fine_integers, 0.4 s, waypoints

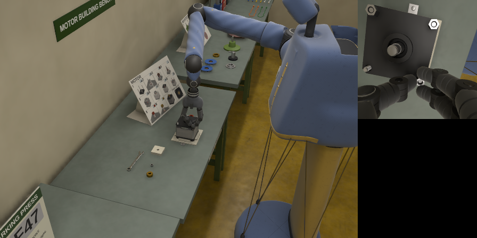R 579 -25 130, 1 1 -100, -100 4 -1, 0, tips 0 -12 177, 15 8 177, -15 9 178. Base. Camera 417 1676 1319, 11 -82 -56, -99 -14 0
57926,-2504,13035,-21738,22516,-19,0,0,-1210,17661,1517,844,17748,-1517,932,17777,0,0,0

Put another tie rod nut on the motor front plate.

57769,-2890,12959,-11606,29135,46,0,0,-764,17453,1517,759,17697,-1517,785,17699,-12,-17,-2
